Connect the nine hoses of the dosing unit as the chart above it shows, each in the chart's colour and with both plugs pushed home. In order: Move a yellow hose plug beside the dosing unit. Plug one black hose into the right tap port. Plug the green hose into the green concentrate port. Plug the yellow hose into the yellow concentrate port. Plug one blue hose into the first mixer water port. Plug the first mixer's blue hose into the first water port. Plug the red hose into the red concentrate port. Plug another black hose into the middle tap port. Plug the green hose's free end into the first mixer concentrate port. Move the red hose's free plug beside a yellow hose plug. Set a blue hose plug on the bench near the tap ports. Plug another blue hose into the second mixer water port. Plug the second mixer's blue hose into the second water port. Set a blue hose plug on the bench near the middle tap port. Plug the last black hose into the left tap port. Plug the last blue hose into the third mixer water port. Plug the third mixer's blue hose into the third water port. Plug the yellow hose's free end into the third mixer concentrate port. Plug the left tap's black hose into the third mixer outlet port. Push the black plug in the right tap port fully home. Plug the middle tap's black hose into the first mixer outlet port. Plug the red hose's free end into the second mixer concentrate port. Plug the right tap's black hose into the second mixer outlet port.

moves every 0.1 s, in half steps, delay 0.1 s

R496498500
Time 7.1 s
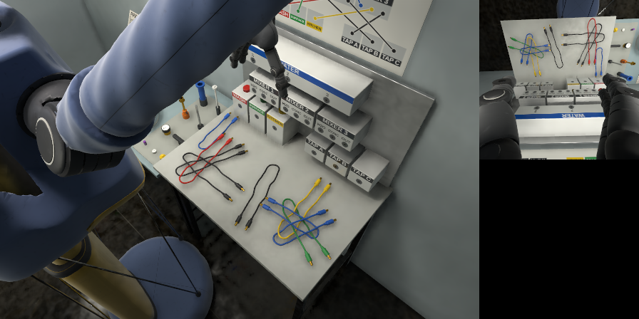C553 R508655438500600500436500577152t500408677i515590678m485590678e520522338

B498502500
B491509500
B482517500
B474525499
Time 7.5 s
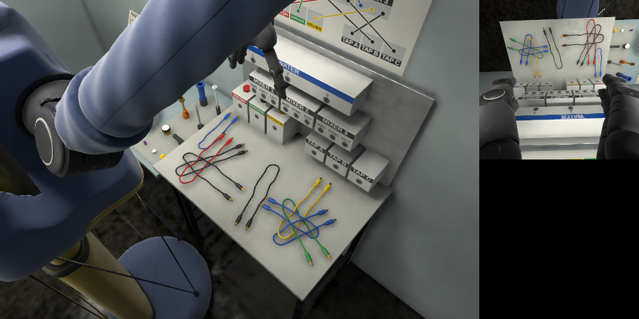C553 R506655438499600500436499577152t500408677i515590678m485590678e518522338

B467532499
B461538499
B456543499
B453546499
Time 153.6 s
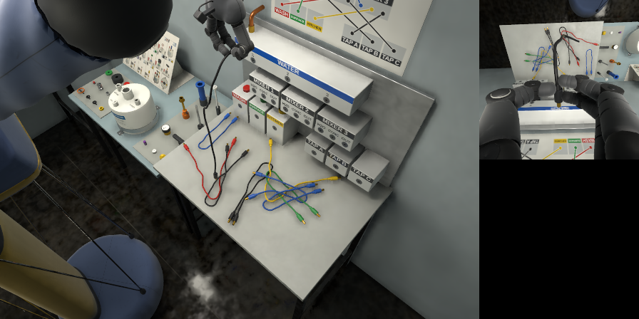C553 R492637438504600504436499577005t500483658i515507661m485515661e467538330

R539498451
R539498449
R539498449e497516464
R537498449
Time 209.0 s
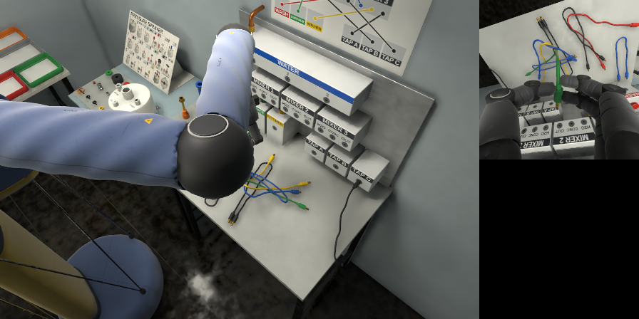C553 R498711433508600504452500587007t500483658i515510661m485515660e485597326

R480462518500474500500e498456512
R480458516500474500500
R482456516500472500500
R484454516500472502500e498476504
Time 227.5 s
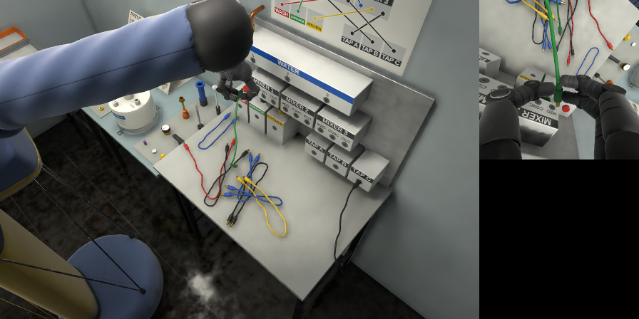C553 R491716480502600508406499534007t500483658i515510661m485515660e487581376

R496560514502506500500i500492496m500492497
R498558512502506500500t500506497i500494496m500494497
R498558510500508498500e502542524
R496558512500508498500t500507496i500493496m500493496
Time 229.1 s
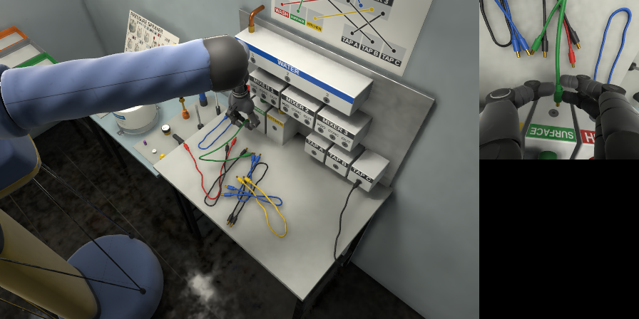C553 R493765494502600503423500563007t500483659i515509661m485515661e484616403

R506512512498512500500
R500508510498508500500
R498502506
hold
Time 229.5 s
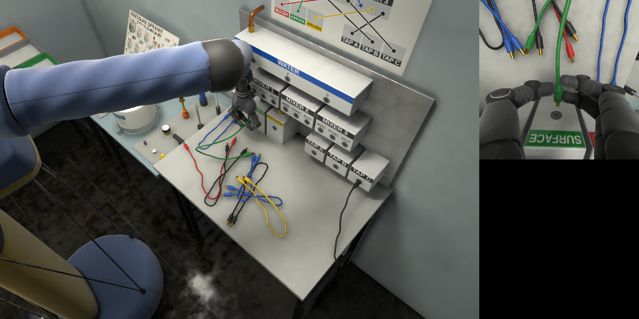C553 R495769497500600500429500571007t500483659i515509661m485515661e482621407

hold
hold
hold
hold
R500496500
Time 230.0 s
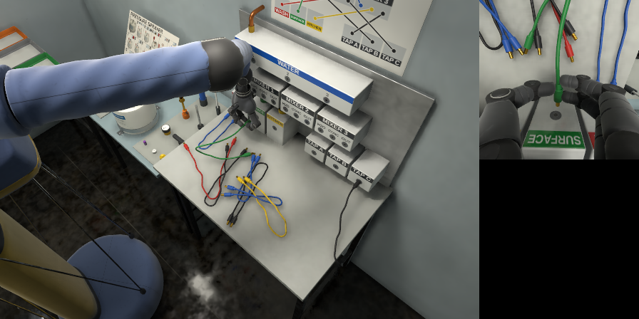C553 R494769497500600500430500571007t500483659i515509661m485515661e482621408

hold
hold
hold
R500498502
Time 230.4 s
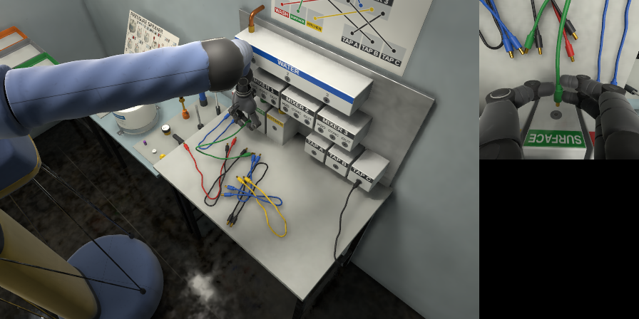C553 R495769497500600500430500571007t500483659i515509661m485515661e482621408

R502498504502502498500
R506500506506502496500
R508500508506500494500
R508502508506500492500
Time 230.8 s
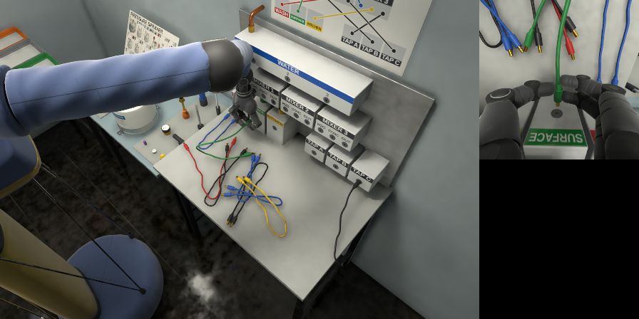C553 R496770498502600502430500572007t500483659i515509661m485515661e482621407

R506502510508502492500
R506500508506502494500
R504498506504500496500
hold
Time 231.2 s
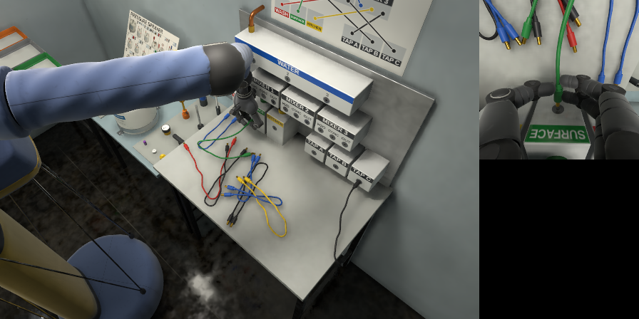C553 R498770500506600506431500572007t500483659i515509661m485515661e483622405

hold
hold
hold
hold
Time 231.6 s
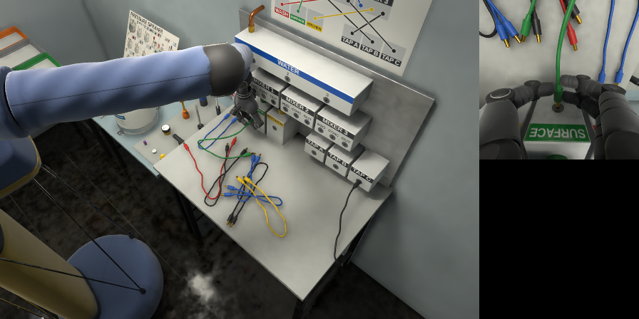C553 R499771500507600507431500572007t500483659i515509661m485515661e483622405

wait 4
R498498500
R500498502
R500498504
R500498506
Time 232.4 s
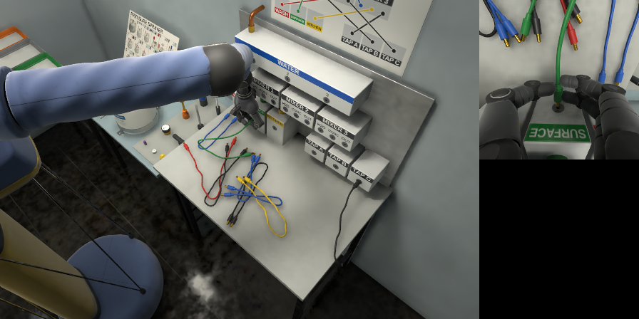C553 R499771500507600507431500572007t500483659i515509661m485515661e483622405

R502498506
R502498506
R498496500
Rt500508496i500493496m500493497
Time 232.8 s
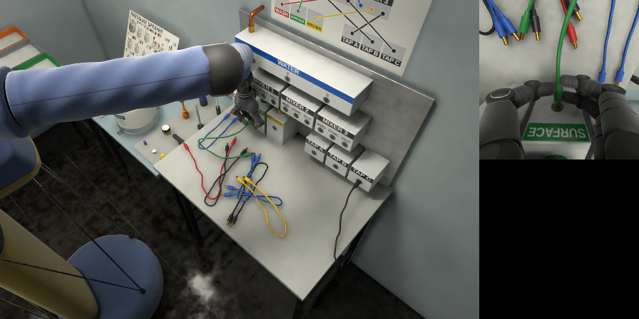C553 R499771501507600507431500572007t500483659i515509661m485515661e482623406

hold
hold
hold
hold
Rm500492496
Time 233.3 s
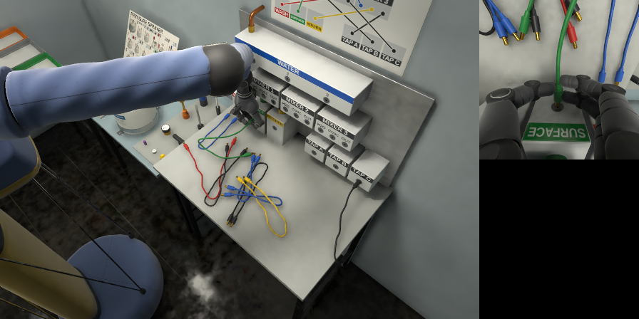C553 R499771501507600507431500572007t500483659i515509661m485515661e482623406

Rt500509496i500492496
R500496502
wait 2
R502498502
R500498502
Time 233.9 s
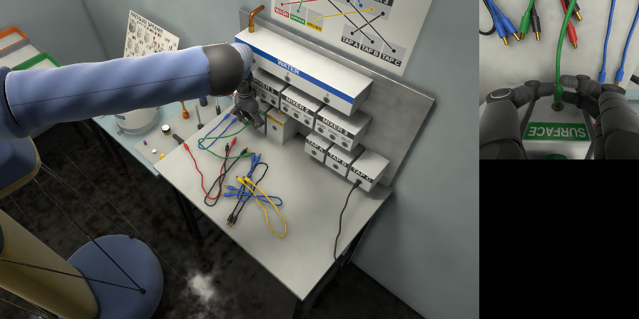C553 R499771501507600507431500572007t500483659i515509661m485515661e482623406

R498496502
R498496500
hold
R496498500
R494496502
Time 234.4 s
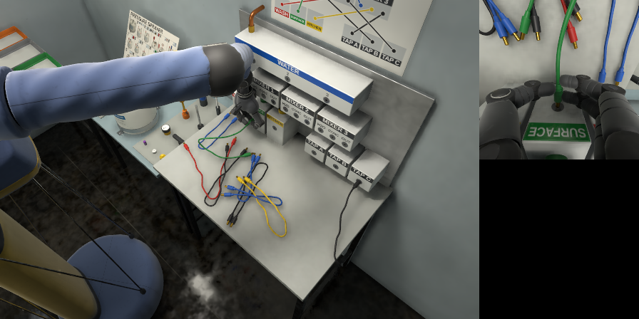C553 R499771501507600507431500572007t500483659i515509661m485515661e482623406

R498496502t500508496
Rt500506497i500494497m500494497
Rt500507496i500493496m500493496
R500496502t500508496m500492496
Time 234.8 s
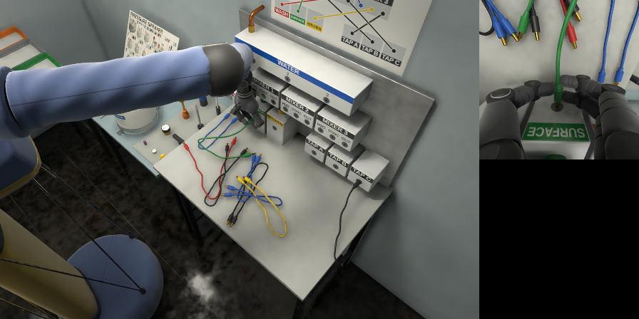C553 R499771501507600507431500572007t500483659i515509661m485515661e482623406

R502498502t500509495i500492495
hold
R500496502
R498494502i500492496
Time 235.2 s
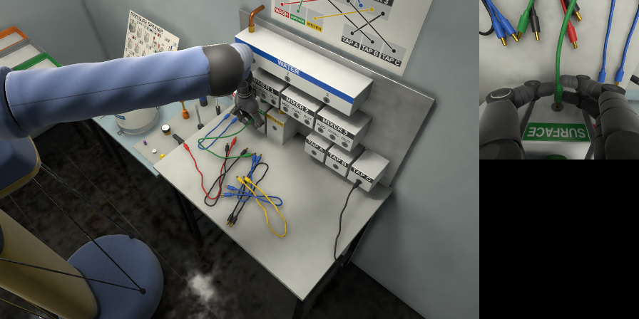C553 R499771501507600507431500572007t500483659i515509661m485515661e482623406

R498494500
R500494498
R500496496
R500496496
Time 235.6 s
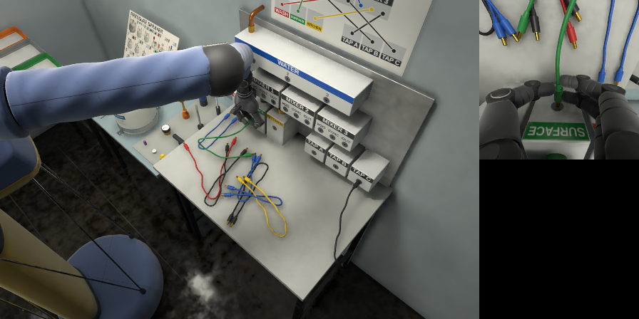C553 R499771501507600507431500572007t500483659i515509661m485515661e482623406

R498496500t500508496i500493496
R498496502t500506497i500494497m500494497
R500496504
Rt500507497m500493497
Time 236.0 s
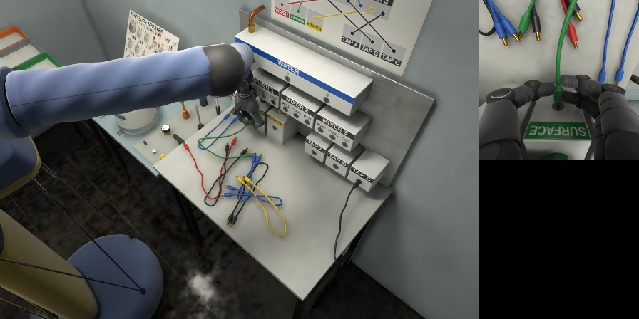C553 R500770501507600507431500572007t500483659i515509661m485515661e482623406

R500498504t500508496i500493496m500492496
Rt500509496i500492496
R498500500
hold
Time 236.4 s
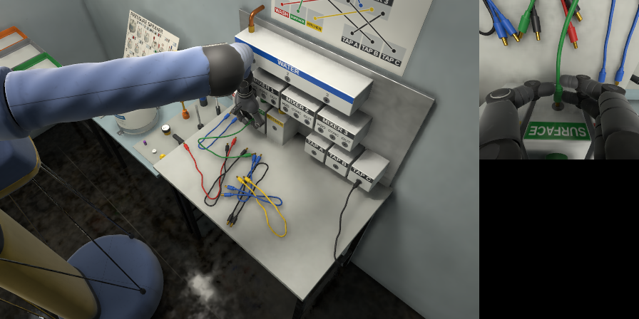C553 R499771501507600507431500572007t500483659i515509661m485515661e482623406

R500500498
R496500498
R496500500
Rt500507497i500494497m500494497
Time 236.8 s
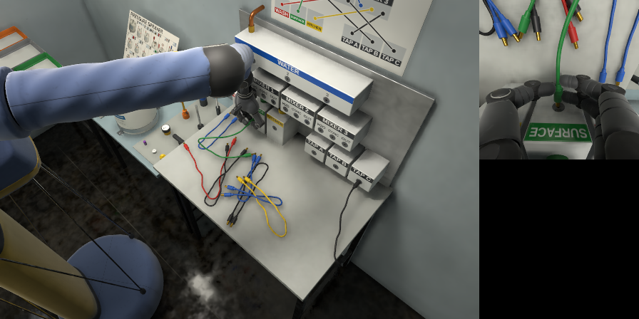C553 R500771501507599507431500572006t500483659i515509661m485515661e482623405

R494498500
R494496500
R496496502
R500496504
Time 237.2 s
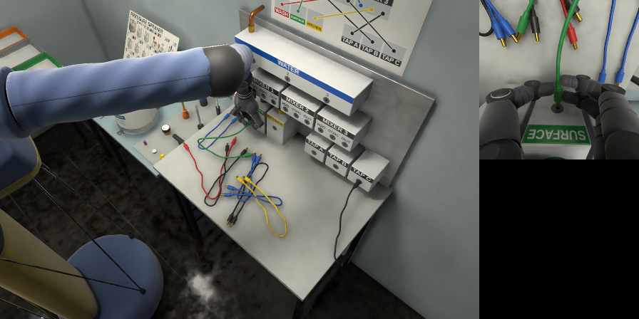C553 R499772501507600507431500572007t500483659i515509661m485515661e482623406

R502498504
R502496504i500493496
R502496504t500508496m500493497
R502496502t500509495i500492495m500492496
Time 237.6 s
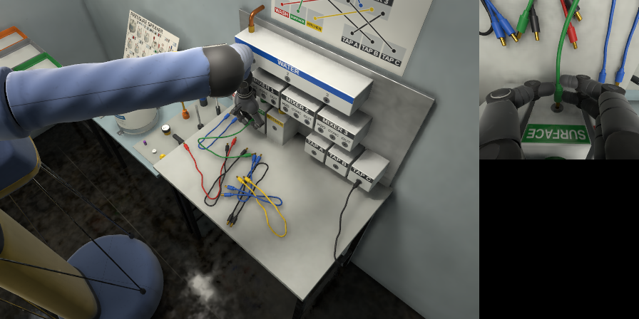C553 R499771501507600507431500572007t500483659i515509661m485515661e482624406

R498494502
hold
R496494502
R494492502
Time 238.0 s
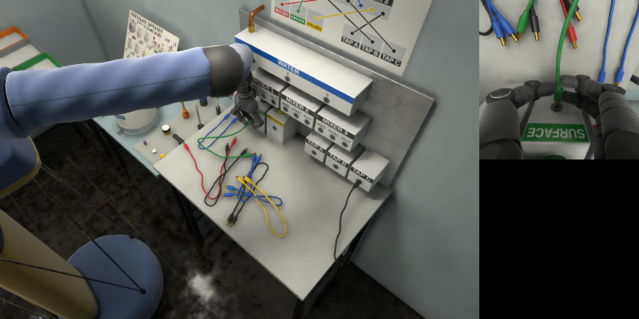C553 R499771501507600507431500572007t500483659i515509661m485515661e482623406

R496492500
R498494498t500508496i500493496
R498494496t500507497i500494497m500494497
R498494498
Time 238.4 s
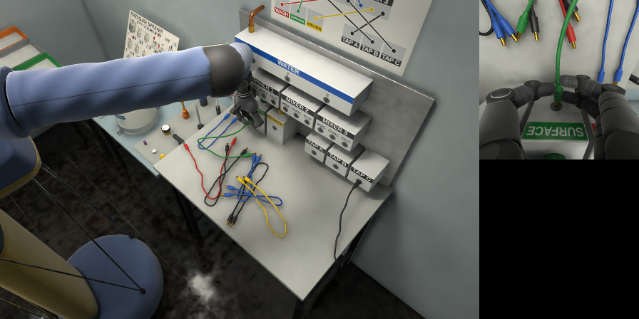C553 R499771501507600507431500572006t500483659i515509661m485515661e482623406

R500496502
hold
R500498504
R500496504
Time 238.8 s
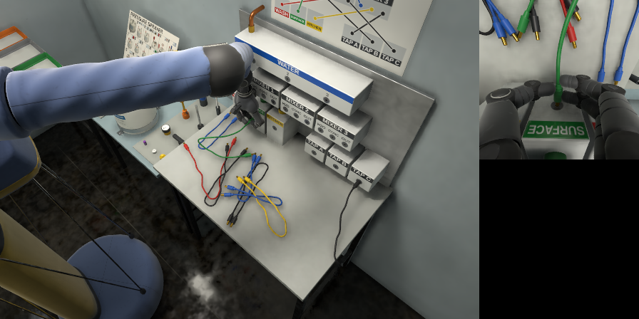C553 R499770501507600507431500572007t500483659i515509661m485515661e482623406

R500496504
R500496504t500508496i500493496m500493497
Rt500509495i500492495m500492496
R500496504
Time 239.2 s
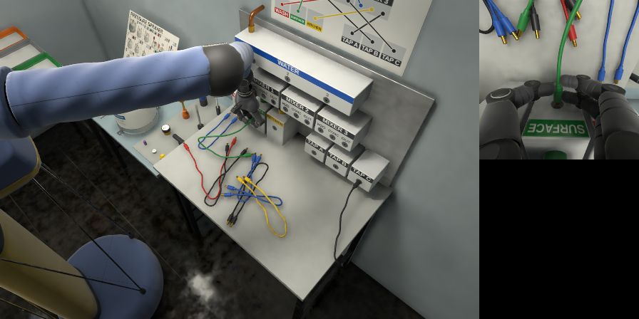C553 R500770502507600507431500572007t500483659i515509661m485515661e482623406

hold
R500498504500502500500
R502498504
hold
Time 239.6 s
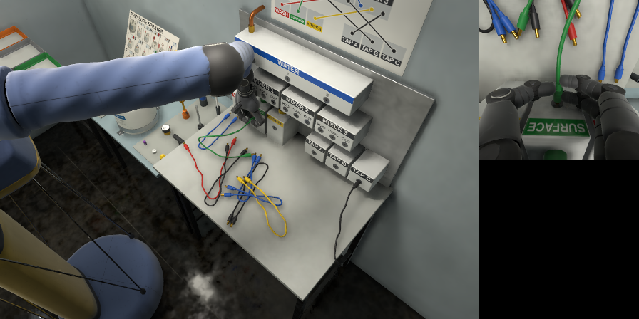C553 R500770502507600507431500573006t500483659i515509661m485514661e482623407

R500496504
R502496504t500507497i500493496m500494497
R502496506i500494496
R506496508
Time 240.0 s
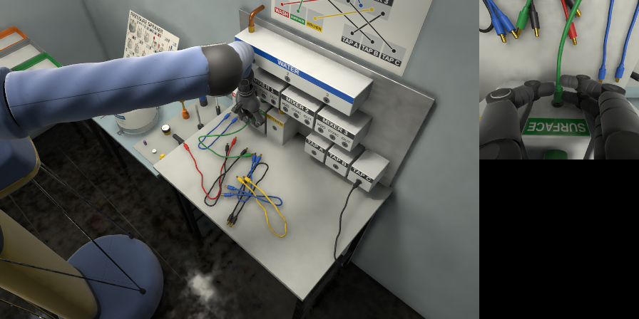C553 R500770503507600507431500573006t500483659i515509661m485514661e482624407

R506496510
R508496512502500500500t500508496i500492496m500493497
R510496512m500492496
Rt500509495i500492495
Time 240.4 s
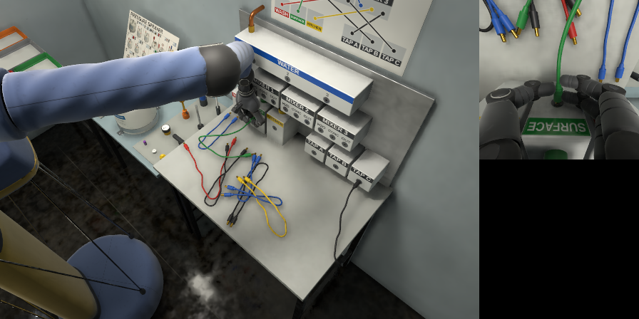C553 R500770503507600507431500573007t500483659i515510661m485514661e481624408

R510494510500502498500
R510494510502502496500
R508494508
R504494504504502498500
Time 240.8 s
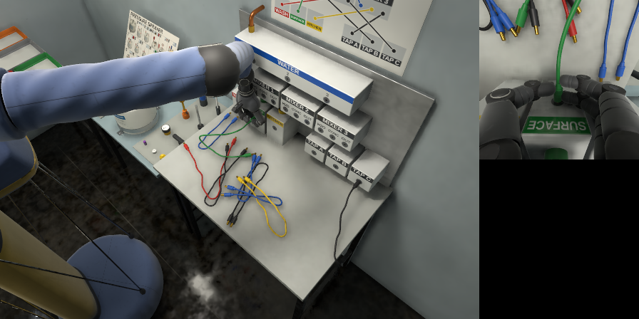C553 R501770503508599508432500573007t500483658i515509661m485514661e481624408

R504496502504502498500
R502492504504500498500
R500490502504500496500
R498490502504500496500
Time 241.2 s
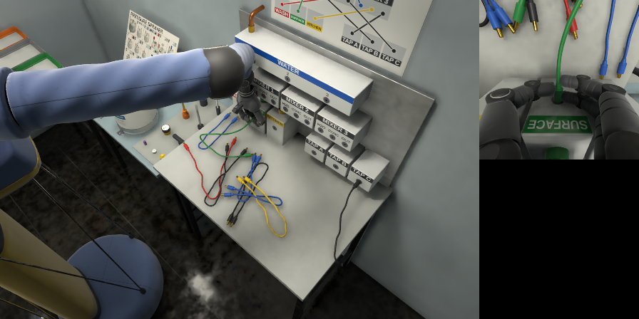C553 R502771504510599510432499573006t500483658i515509661m485515660e483624405

R500492502502498496500
R500494504500496496500
R500494506
R502494506500498498500
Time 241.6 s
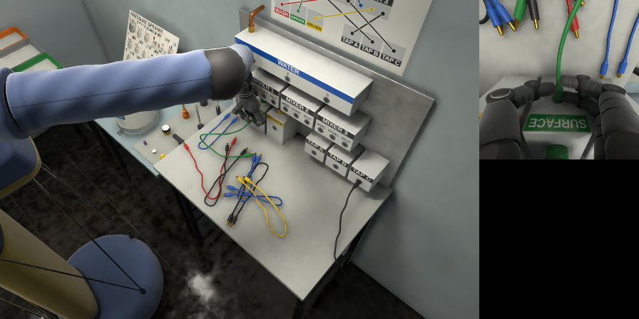C553 R502770504512599512431500572006t500483658i515509661m485515661e483623404

R502494506
R502494508
R504494508
R504494508502500500500
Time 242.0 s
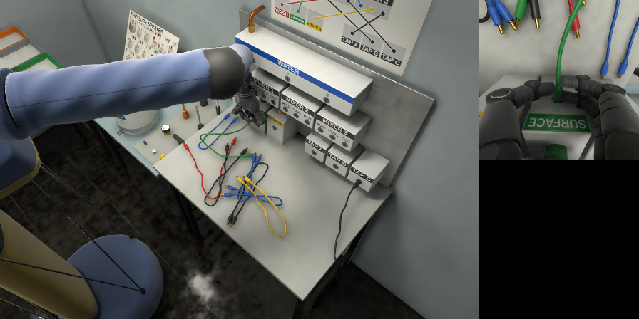C553 R502770504513598512430501572006t500483658i515509661m485514661e483623404

hold
R502494506502500498500
R498498500500500500500
hold
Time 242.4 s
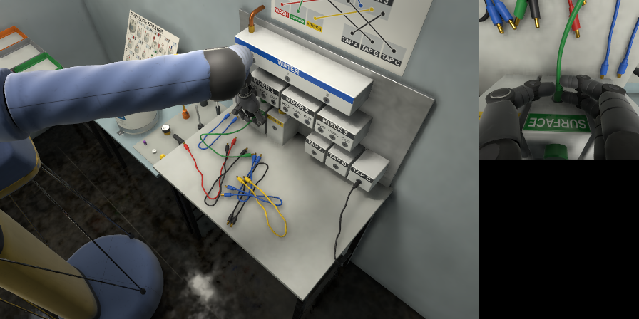C553 R502770504513598513430500572006t500483658i515509661m485514661e483624403

hold
R498496502
hold
hold
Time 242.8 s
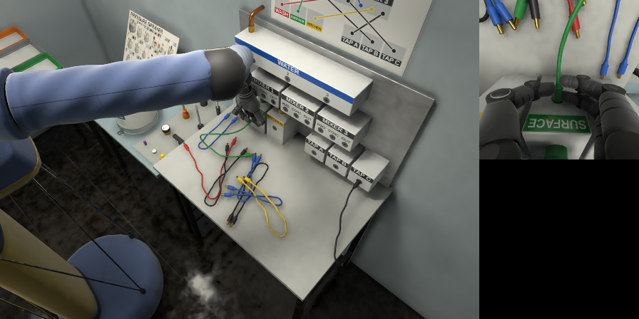C553 R502770504513598512430500572006t500483658i515509661m485514660e483624403

R496496500
R496496498
R494496496t500508497i500493497m500493497
R494496494t500506497i500494497m500494497
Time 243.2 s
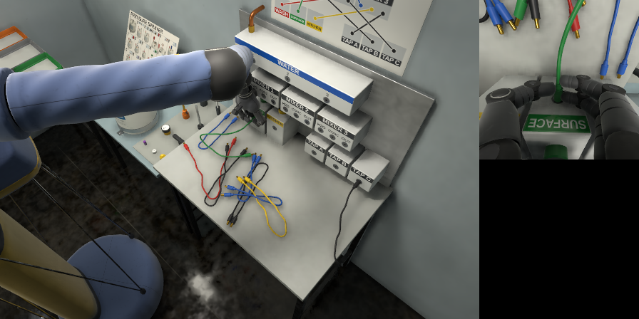C553 R502770504513598512430500572006t500483658i515509661m485514660e483624403

Rt500507497i500493496
R494498496t500508496m500493497
Ri500492495m500492496
hold
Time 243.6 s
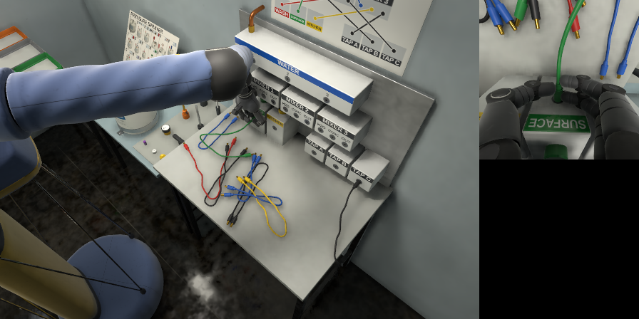C553 R502770504513598512430500572006t500483659i515510661m485514661e483623403

hold
R496498498
R498498500t500504497i500498497m500497498
Rt500497499i500508498m500504499
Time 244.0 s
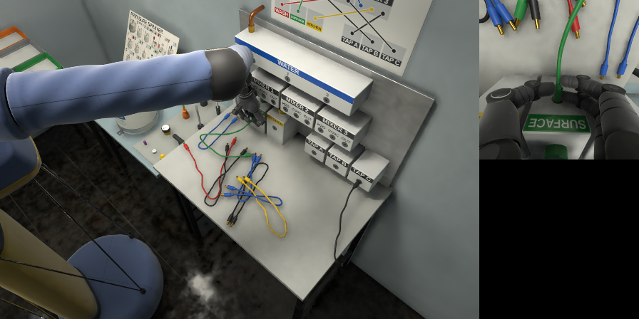C553 R502770504513598512430500571006t500483659i515509661m485514660e483623403

Rt500492500i500513499m500509499
Rt500491501i500513500m500509500
Rt500494501
Ri500503500
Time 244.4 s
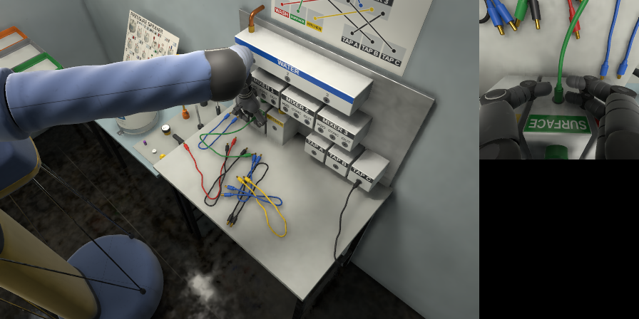C553 R502770503512598512430500572024t500476659i515522660m485522660e483624403

Rm500501500
hold
Rt500501500
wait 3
R494488498
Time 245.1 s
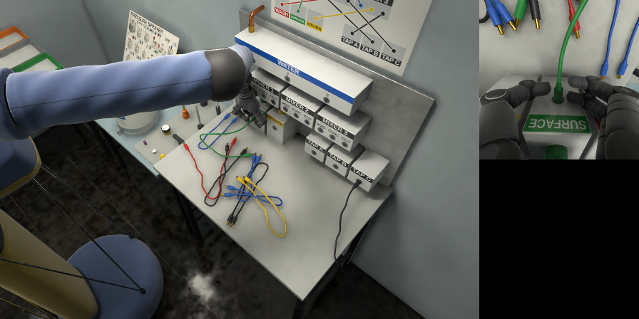C553 R502770504513598512430500572026t500475659i515524660m485524660e483624403

R490478496
R488468490
R484462484
R479456474
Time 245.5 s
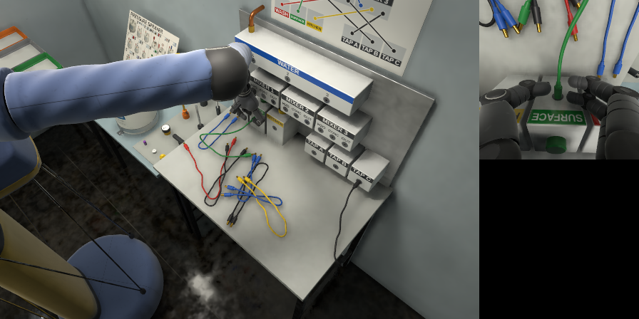C553 R500766502513598512430500572026t500475659i515524660m485524660e484621401

R475454464
R475458454498496500500
R477464448498490502500
R485472448498480502500
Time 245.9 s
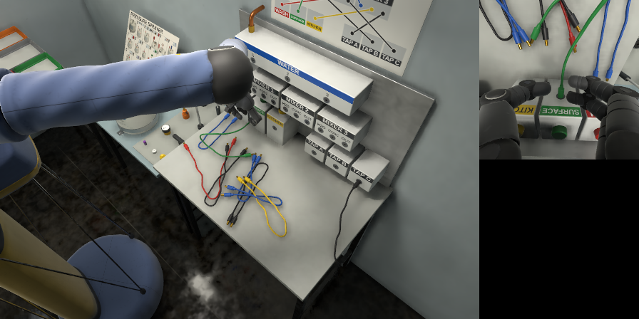C553 R496757494513598513429500570026t500475659i515524660m485524660e487615392

R493482450498474502500
R499486452496470502500
R501488454496470502500e505480468
R501490456496470502500
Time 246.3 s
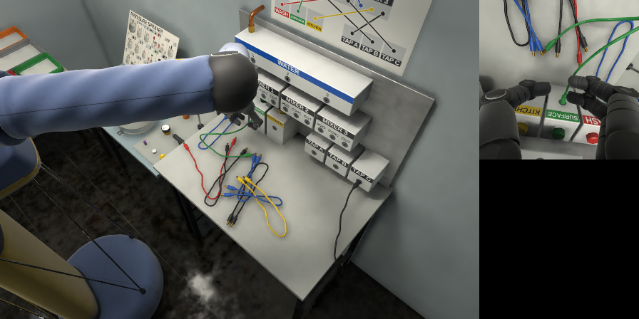C553 R495754483509599513416501555026t500475659i515524660m485524660e489611381

R501490456496470502500
R503488454496470502500
R503490454496470502500e503502460
R501490454496470502500e503514454
